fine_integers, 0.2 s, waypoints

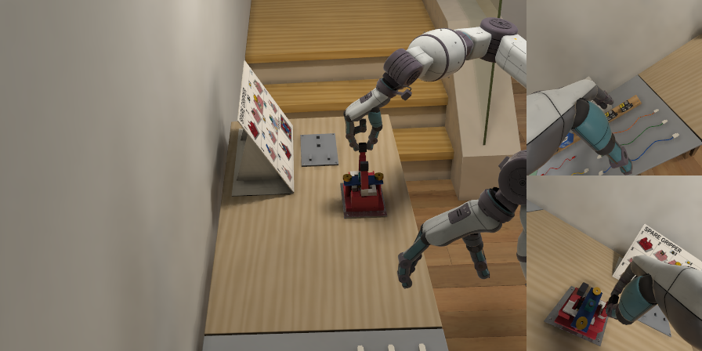R 692 -342 173, -1 6 -100, 100 -3 -1, 7, tips 22 38 153, 24 75 155, 9 55 79. L 614 432 350, 0 0 -100, -100 0 0, 119, tips 21 14 152, 30 -130 154, 6 -130 154. Base. Camera 872 1467 1257, 5 -84 -54, -100 -2 -7
69182,-34232,17280,-22188,-21554,-466,678,2218,3820,15311,2368,7536,15482,907,5540,7876,61373,43212,34961,22216,-22210,1,11900,2137,1350,15194,2995,-12958,15361,581,-13009,15448,0,0,0

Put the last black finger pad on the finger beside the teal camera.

69181,-34233,17080,-22151,-21578,-347,0,2443,5428,14884,2648,5969,14925,907,5545,7871,61383,43202,34955,22217,-22211,0,11900,2136,1350,15194,2995,-12958,15361,581,-13009,15449,-2,-1,-2
